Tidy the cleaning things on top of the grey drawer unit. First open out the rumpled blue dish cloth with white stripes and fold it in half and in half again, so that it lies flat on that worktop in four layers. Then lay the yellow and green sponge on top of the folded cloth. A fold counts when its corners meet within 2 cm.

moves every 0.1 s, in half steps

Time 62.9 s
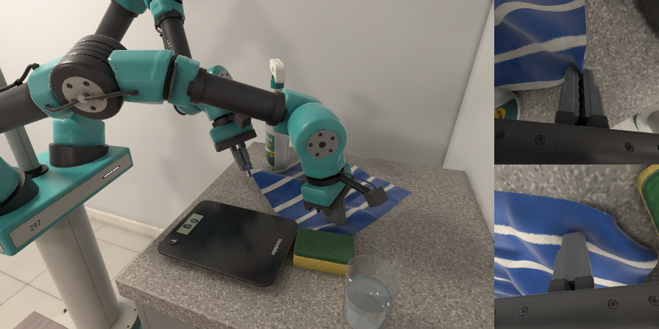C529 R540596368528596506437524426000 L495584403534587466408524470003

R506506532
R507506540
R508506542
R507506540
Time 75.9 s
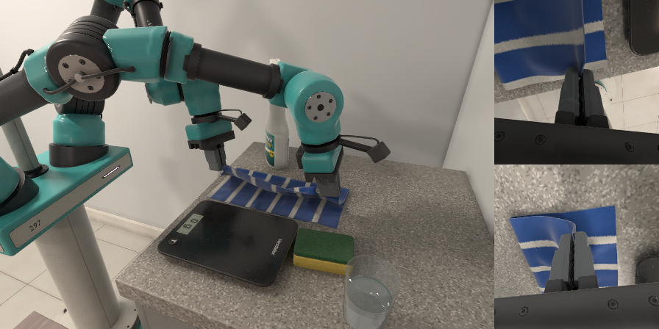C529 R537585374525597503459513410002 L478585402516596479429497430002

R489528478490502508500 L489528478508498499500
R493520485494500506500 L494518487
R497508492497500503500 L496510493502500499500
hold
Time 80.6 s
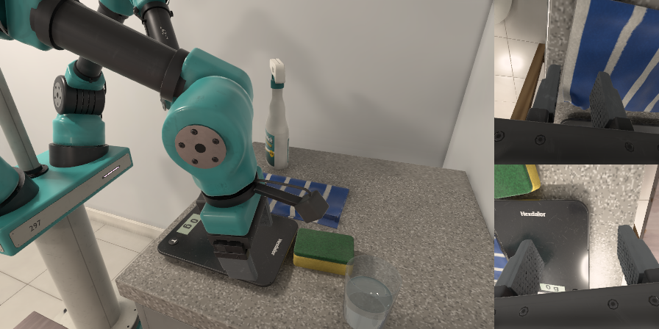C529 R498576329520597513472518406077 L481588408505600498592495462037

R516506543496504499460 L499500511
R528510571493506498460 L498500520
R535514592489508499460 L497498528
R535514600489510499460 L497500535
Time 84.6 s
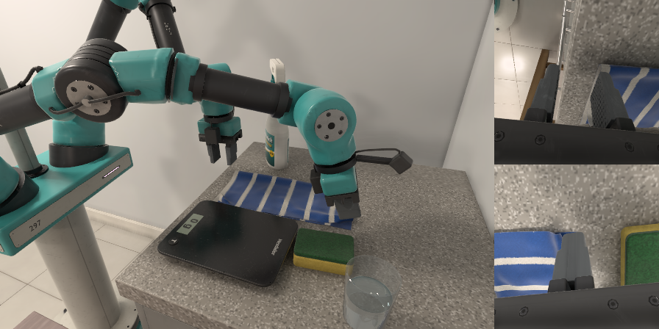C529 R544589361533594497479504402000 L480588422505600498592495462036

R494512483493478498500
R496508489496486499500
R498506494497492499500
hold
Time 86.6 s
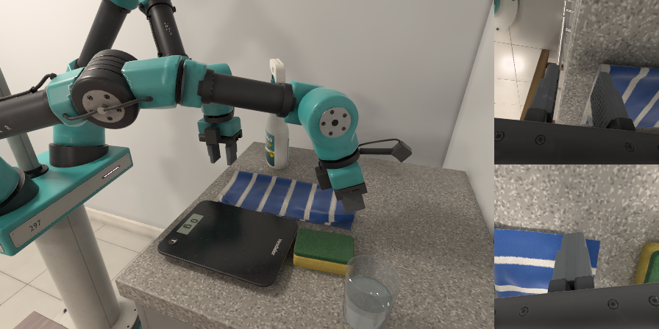C529 R548588367535594497491500400000 L480588422505600498592495462036

R484476478
R479480469
R479486469
R484490478
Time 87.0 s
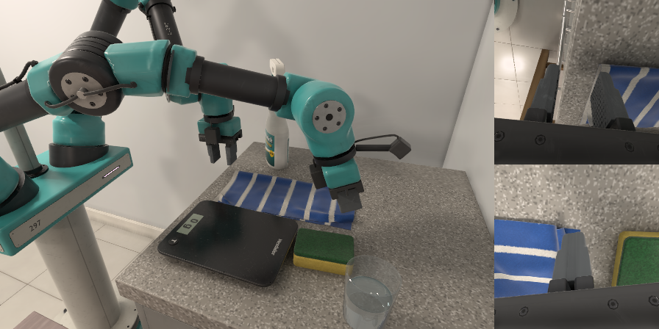C529 R544584362535594497491500400000 L480588422505600498592495462036

R492494488
hold
hold
R504504505501502502500
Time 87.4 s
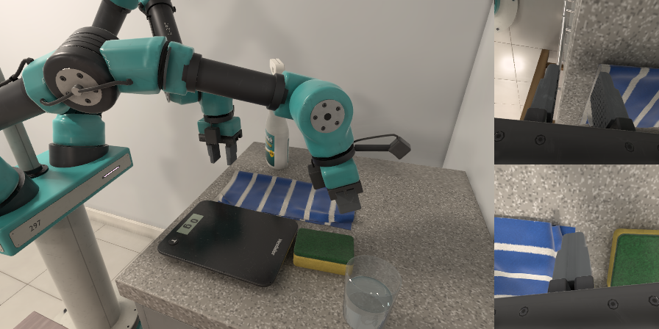C529 R543584361534594497491500400000 L480588422505600498592495462036

R506506511501506502515
R509510516500510500500
R513510519498512501520
R514514523499512503500
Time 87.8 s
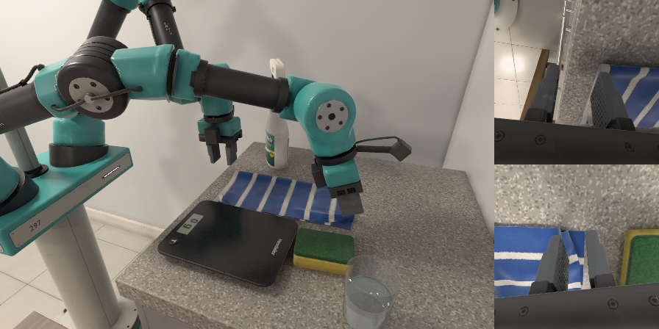C529 R545586364533594495485500401022 L480588422505600498592495462036

R511512522501512502506
R509516516501510502500
R508520512500506500500
R504524507
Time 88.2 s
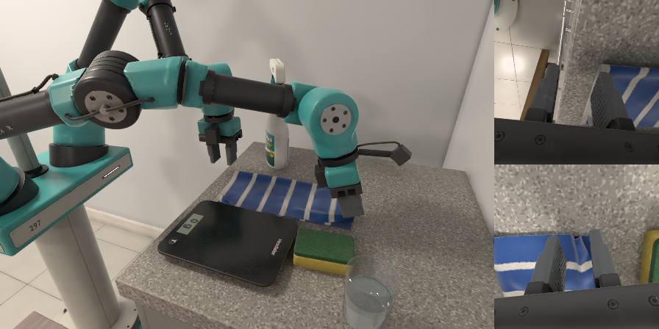C529 R547590368532595493478500403028 L480588422505600498592495462036

R501520504
R501518502
R501514502
hold
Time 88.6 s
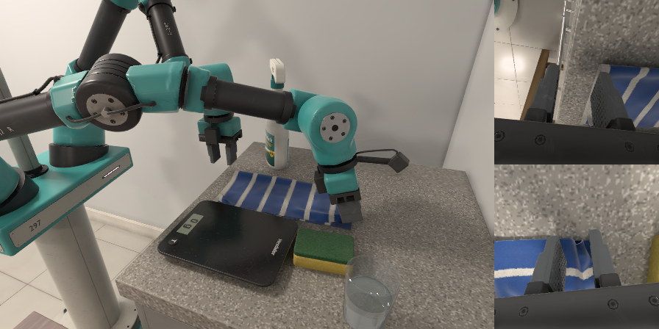C529 R547593368532594493478500403028 L480588422505600498592495462036

hold
R500500500500500500472
hold
hold
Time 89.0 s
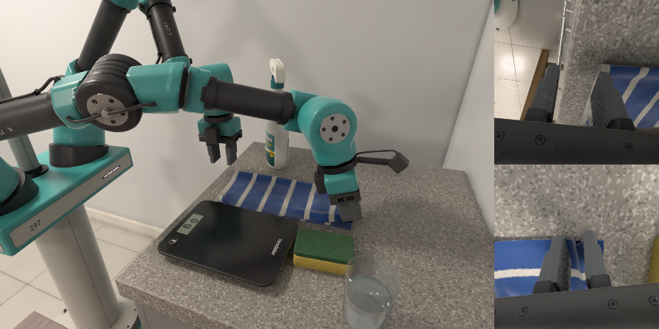C529 R547593368532594493478500403017 L480588422505600498592495462036

hold
hold
hold
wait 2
R499496498
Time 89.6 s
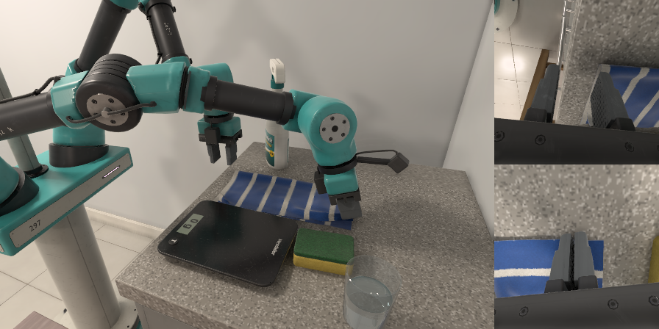C529 R547593368532594493478500403002 L480588422505600498592495462036

R499492496
R499488496
R498486494
R497484491
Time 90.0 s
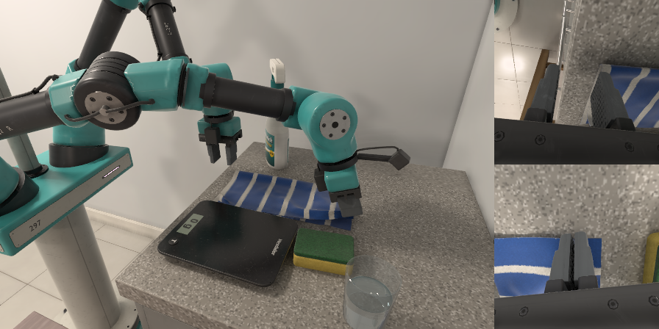C529 R547591367532594493478500402002 L480588422505600498592495462036

R496486489
R495490491
R496492493
hold
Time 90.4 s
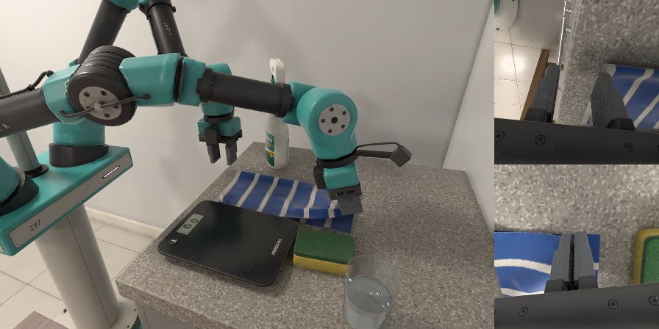C529 R546589366532594493478500402002 L480588422505600498592495462036

hold
hold
hold
R500506500
R500512500
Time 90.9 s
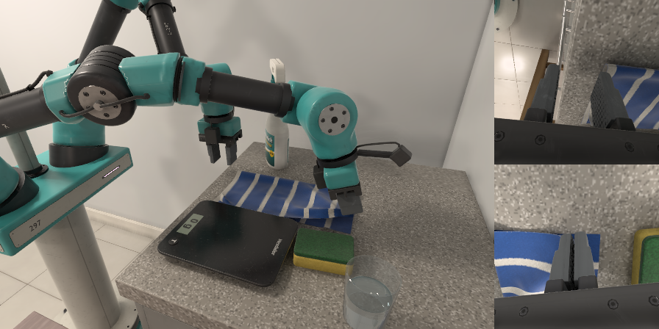C529 R546589365532594493478500403002 L480588422505600498592495462036

R499518503
R497520505
R501516508
R504510511
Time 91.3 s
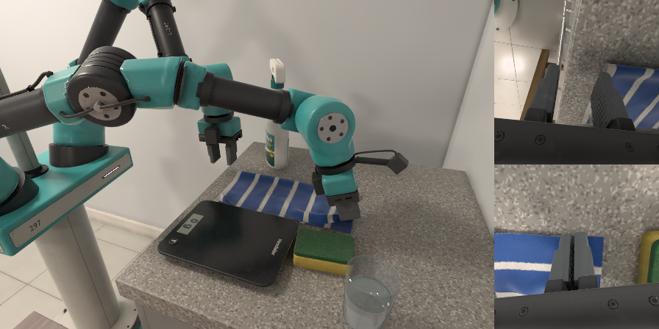C529 R546592366532594493478500403002 L480588422505600498592495462036

R505506515
R505502515
R505502515
R505504515
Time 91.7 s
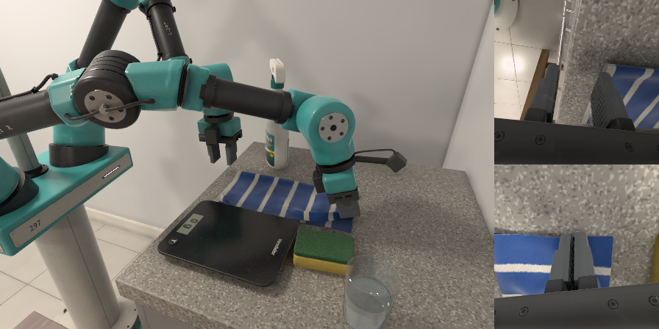C529 R547593369532594493478500403002 L480588422505600498592495462036

R504506513
R503504509
R502502506
hold
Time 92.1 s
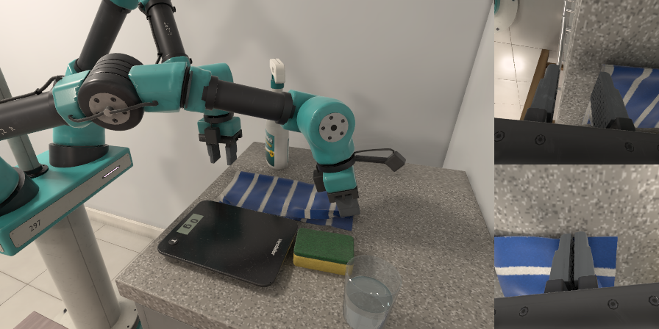C529 R548594371532594493478500403002 L480588422505600498592495462036

hold
hold
R500494500
R499490498
R499486496
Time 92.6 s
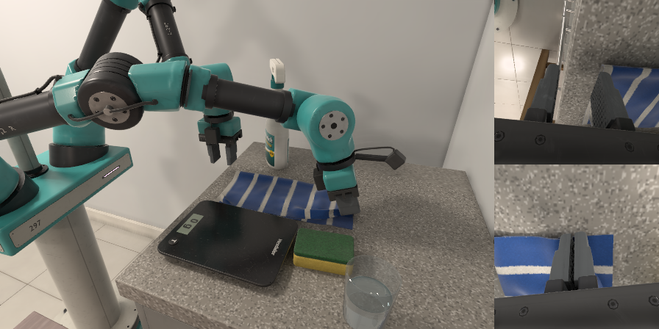C529 R548593372532594493478500403002 L480588422505600498592495462036

R497486492
R496490487
R494496483
R495498485
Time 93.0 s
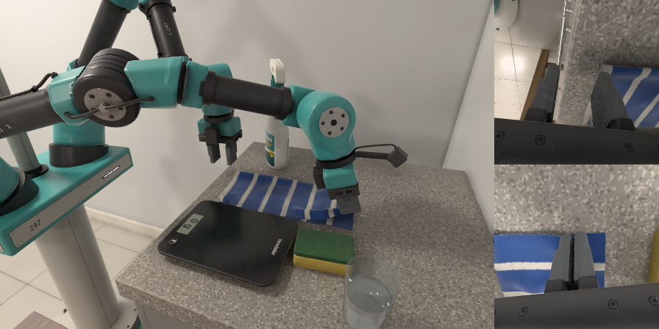C529 R547591369532594493478500403002 L480588422505600498592495462036

R496496487
hold
hold
hold
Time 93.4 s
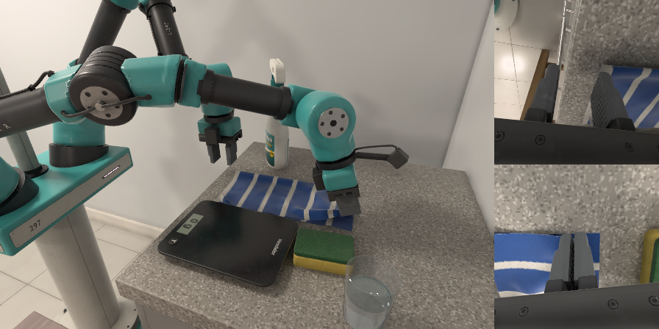C529 R546590367532594493478500403002 L480588422505600498592495462036

hold
R500500500506502498500 L501500496499510498500
R500500500511502496500 L501500489501520497500
R500498500519500494500 L498500482501534496500
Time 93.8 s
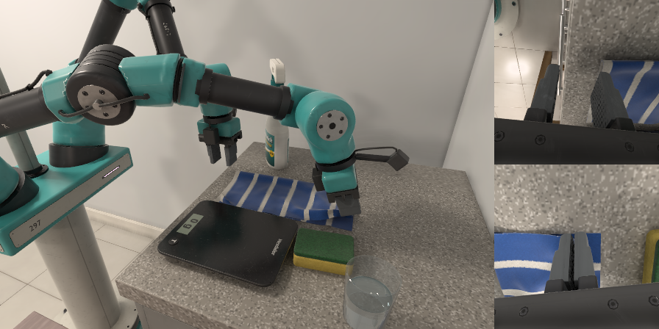C529 R546590367534594498477506403002 L480588420506600498588494452036

R501498502527500491500 L498500475500546494496
R501498502532502489500 L499500473501554491500
R501498502534502489500 L501500470501558489500
R501496502532502487500 L499500471499558492500
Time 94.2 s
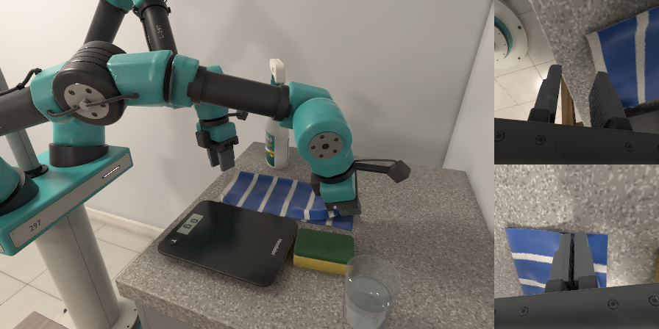C529 R546590368541589519477530407002 L480588414511599495560489421032

R501496502528502489500 L498500469499558492500
R500496500523502492500 L498500469501558491500
R500496500517500494500 L498500469501558491495
L499500471499558492500
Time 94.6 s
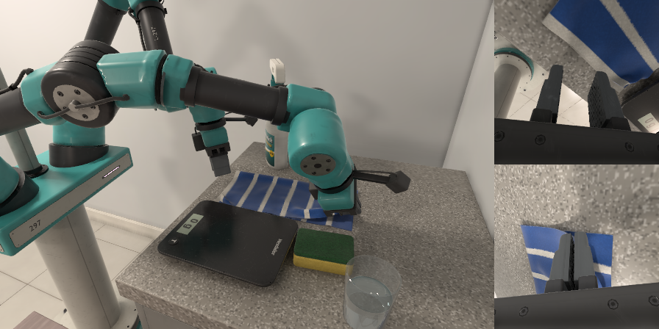C529 R547589368547583531479544413002 L480588407514598490520487403027

R500500500 L498502469499558490500
L498502469501558489500
L498500469501558491500
L498498469499558492500
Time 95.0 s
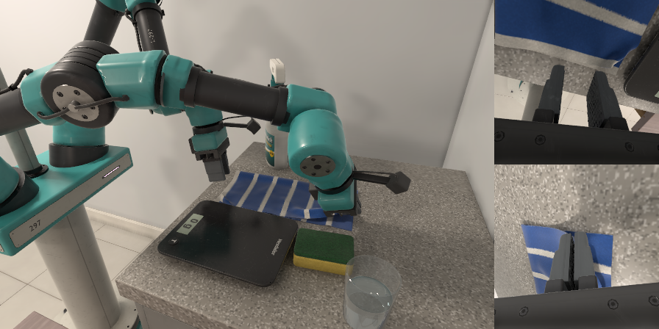C529 R547589368546583531479544413002 L479588401515598484481487403027

L496500470499558492495
L497500472501556491500
L497500473501552491500
L497500480500540494500
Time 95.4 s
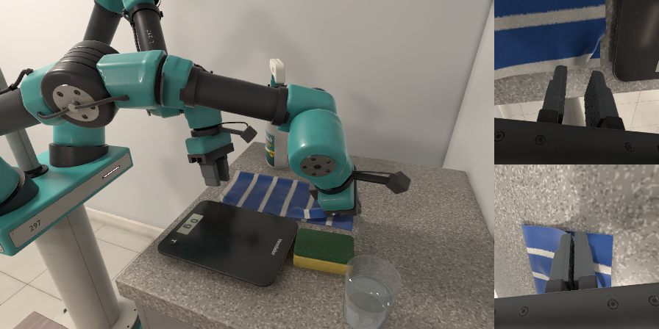C529 R547589368546583531479544413002 L479588395514597479443490419022

L497500486501526496500
L500500494499512498500
hold
hold
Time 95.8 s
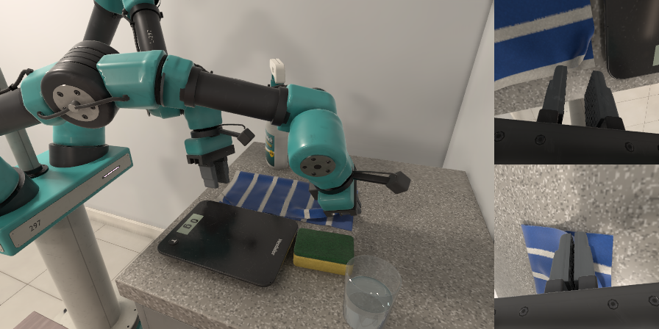C529 R547589368546583531479544413002 L479588393513596477433492426022

hold
L501504497
L501508497
L503514497
L503516495
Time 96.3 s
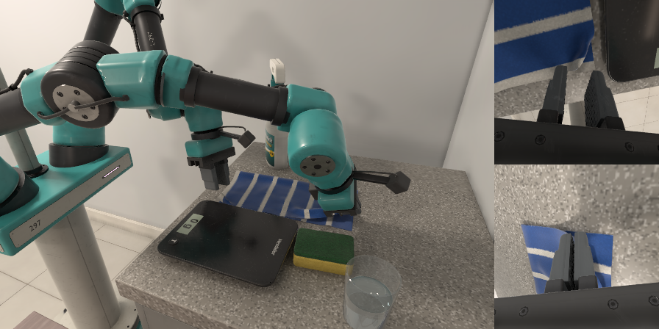C529 R547589368546583531479544413002 L479589393513596477433491426022

L504518494
L503518495
L503516497
L501510497
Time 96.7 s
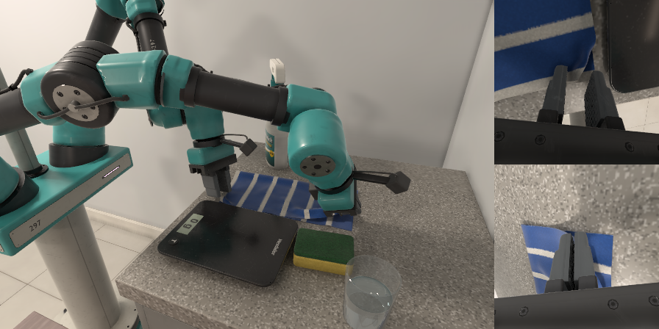C529 R547589368546583531479544413002 L479593392513596477433491426022

hold
hold
L500500500500500500477
hold
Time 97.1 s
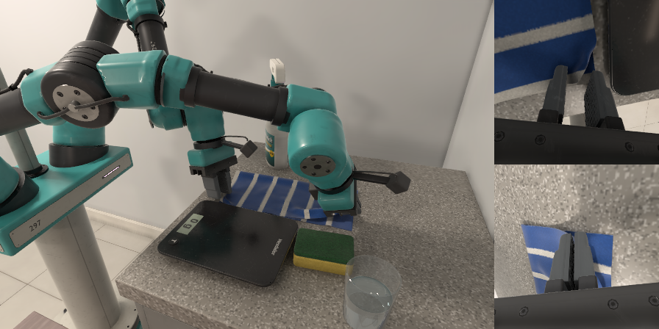C529 R547589368546583531479544413002 L480594392513596477433491426018

hold
hold
hold
hold
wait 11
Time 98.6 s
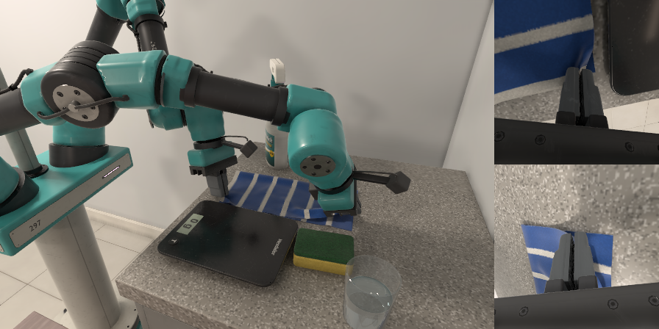C529 R547589368546583531479544413002 L480594392513596477433491426002

R501490502504500499500 L501490502501498502500
R500480506506500498500 L502478506499496504500
R501462508509500497500 L503460508497494509500
R500450513513500496500 L504446511496492512500
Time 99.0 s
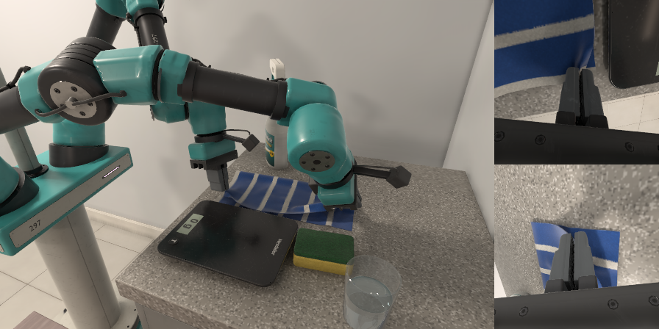C529 R547585369548581534479548415002 L480589393510597476436488424002

R501438515513500496500 L503434516497492511500
R502430518511502496500 L503426522497492511500
R501426523 L505420528
R501422527504502499500 L507416534499500504500
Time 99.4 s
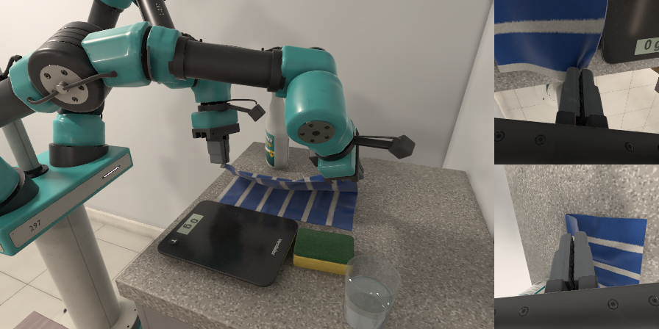C529 R547570373550577540480555419002 L481574397505597474440482422002

R501422529502502499500 L508414535499502503500
R502422531500504500500 L508416537498502501500
R503420533492508496500 L509416539497504497500
R504424537485510494500 L509418541491504492500
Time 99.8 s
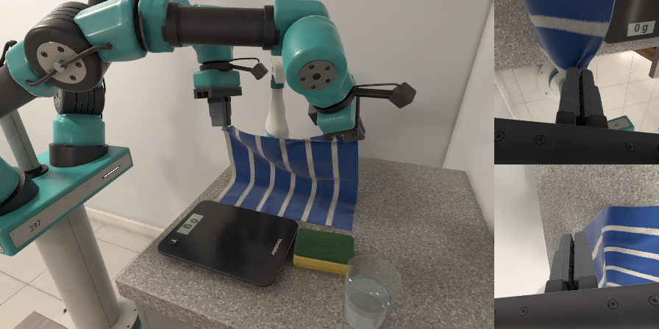C529 R547553380552577537478554419002 L482555405505596473439481423002

R504428537477512493500 L509420546486502490500
R504430537472514491500 L509424547484502489500
R503426541470516487500 L510424549483502487500
R504430543475514487500 L510426549483504487500
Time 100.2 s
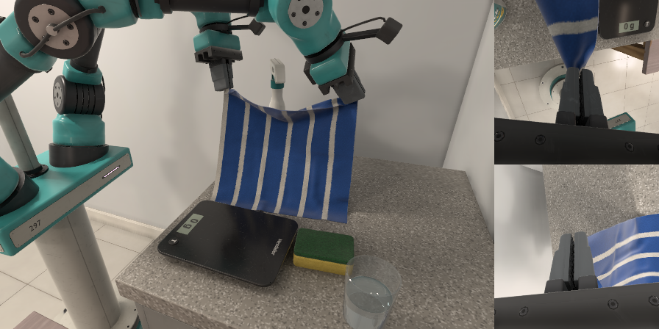C529 R548537388560578516472539412002 L485538416512591462436478427001

R503440541482510491500 L509436547489504491500
R504450537488508496500 L509446546494504496500
R503464528493506498500 L506460536
R503480520 L506474523
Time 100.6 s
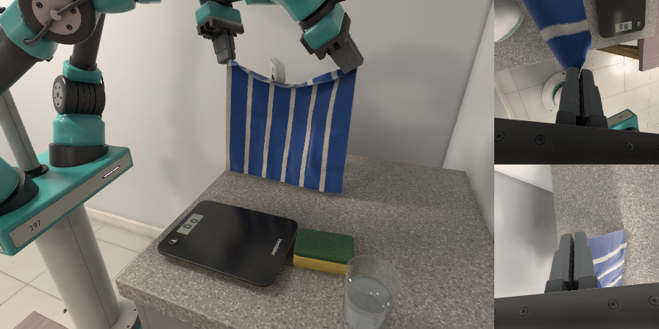C529 R548527395564577505469532411002 L486527425515588456433477430001

R501490510500502500500 L504488511
R499496504
hold
hold
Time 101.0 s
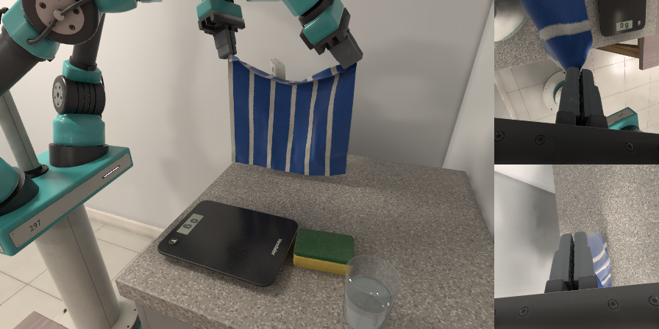C529 R548525397564576504468532411002 L487524427515589456433477430001

hold
hold
hold
hold
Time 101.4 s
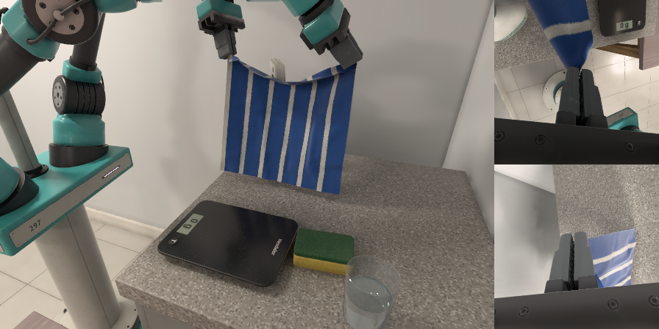C529 R548525397564577504468532411002 L487525427515589456433477430001

hold
hold
hold
hold
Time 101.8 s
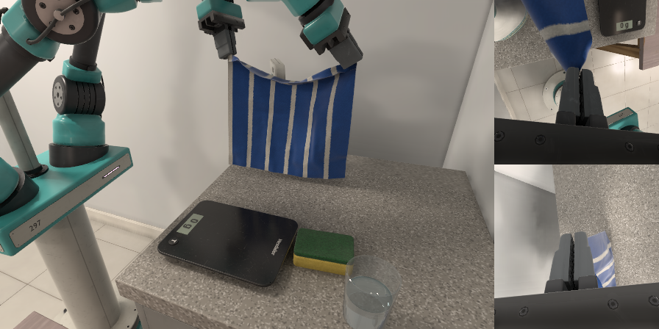C529 R548525397564577504468532411002 L487525427515589456433477430001

hold
hold
hold
hold
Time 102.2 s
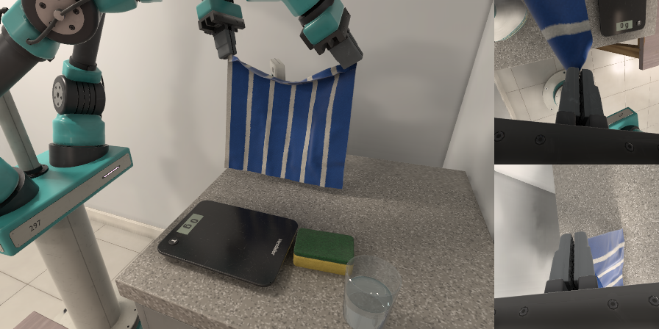C529 R548525397564577504468532411002 L487525427515589456433477430001

hold
hold
hold
hold
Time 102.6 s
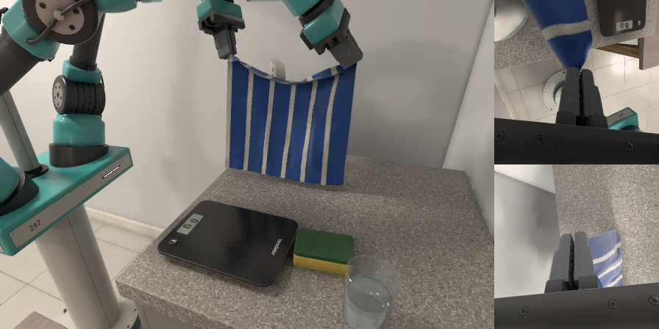C529 R548525397564577504468532411002 L487525427515589456433477430001

hold
hold
hold
hold
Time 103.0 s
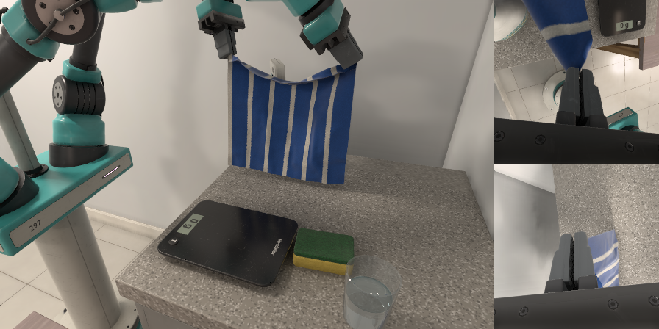C529 R548525397564577504468532411002 L487525427515589456433477430001

hold
hold
hold
hold
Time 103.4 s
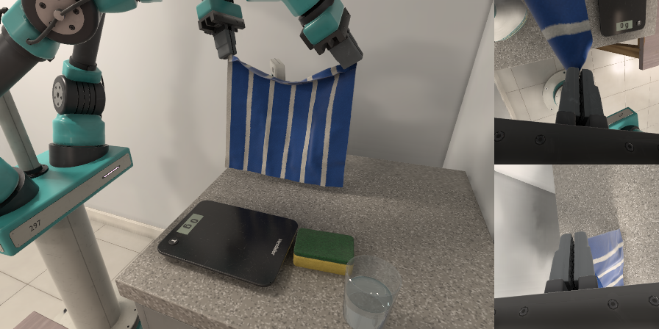C529 R548525397564577504468532411002 L487525427515589456433477430001

hold
hold
hold
hold
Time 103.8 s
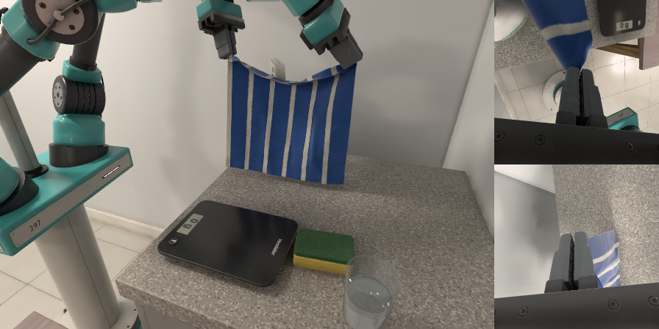C529 R548525397564577504468532411002 L487525427515589456433477430001

hold
hold
hold
hold
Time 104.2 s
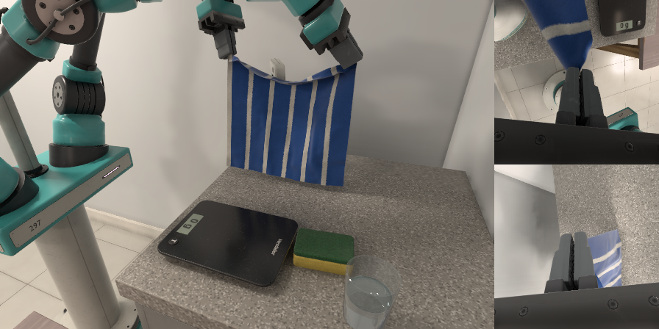C529 R548525397564577504468532411002 L487525427515589456433477430001

hold
hold
hold
hold
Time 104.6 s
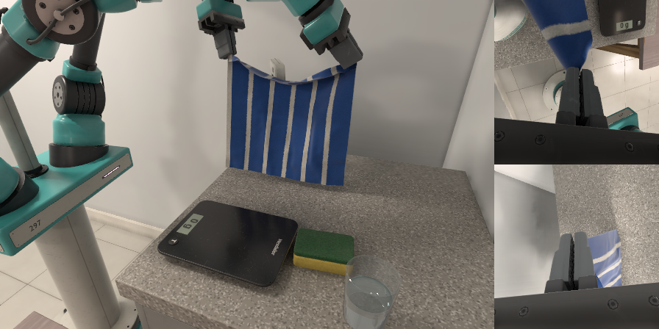C529 R548525397564577504468532411002 L487525427515589456433477430001

hold
hold
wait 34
R502496499 L498498501
R501492497 L497494499
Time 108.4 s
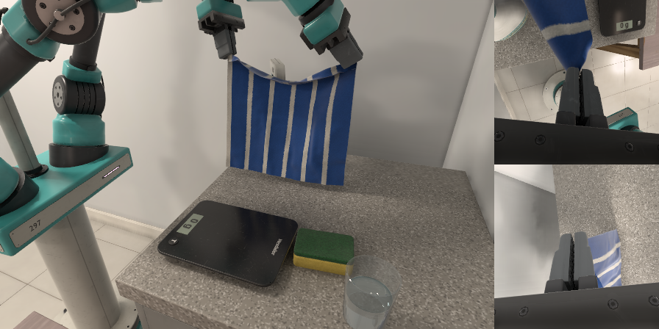C529 R548525397564577504468532411002 L487525427515589456433477430001

R499488498 L496488499
R499484496 L496484499
R501482497 L494480500
R501484496 L496482499
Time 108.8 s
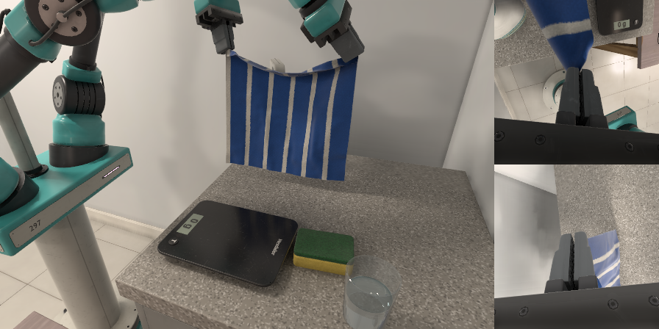C529 R548522396564577504468532411002 L486522427515589456433477430001

R499488498 L496486499
R501490497 L497492499
hold
hold
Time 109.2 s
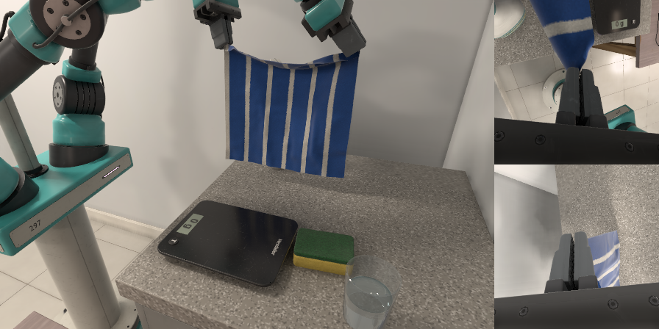C529 R549519396564577504468532411002 L485519427515589456433477430001

hold
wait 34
R501502504 L501500504
R504502507 L503502508
R508504512 L506504513
